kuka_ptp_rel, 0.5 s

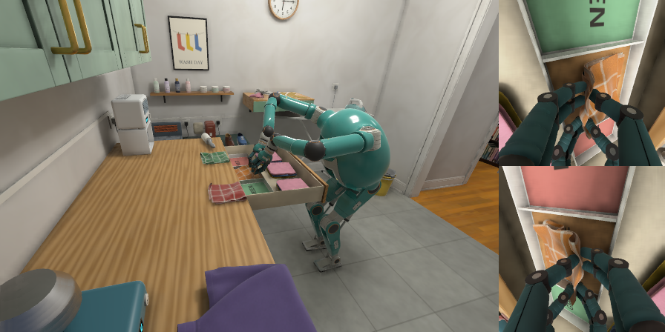R joints 129 61 -114 111 -112 44 81, 580 -120 802, 43 16 -89, -88 -11 -45, 1, tips 0 -12 146, 12 4 148, -12 7 147. L joints 111 37 -82 95 -119 70 80, 581 -42 803, 43 -16 -89, 89 -11 45, 0, tips 0 17 146, 12 -1 147, -12 0 147. Torso joints 373. Base. Camera 940 1108 1433, -24 -86 -44, -97 25 3

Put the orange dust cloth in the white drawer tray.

R: PTP_REL {A1 -0.26, A2 0.49, A3 0.14, A4 1.18, A5 -1.14, A6 0.17, A7 1.15}
R: GRIP(0.0)
L: PTP_REL {A1 -0.10, A2 0.19, A3 -0.02, A4 1.06, A5 -0.35, A6 0.37, A7 0.82}
L: GRIP(0.0)
